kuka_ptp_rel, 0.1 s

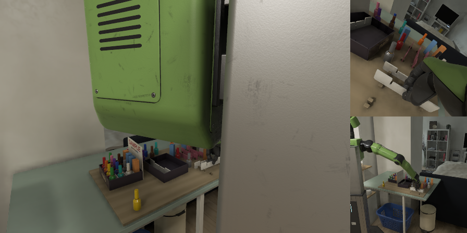R joints -49 65 58 21 86, 180 -654 866, 3 6 -100, 92 -39 0, 0, tips 15 37 124, 23 51 125, 6 51 125, -10 41 59. Torso joints 849. Base. Camera -97 233 1310, 48 -85 -22, -87 -49 0

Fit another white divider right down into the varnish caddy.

PTP_REL {A1 0.05, A2 -0.11, A3 0.07, A4 -0.07, A5 -0.10}
SET_torso({t1 6.0})
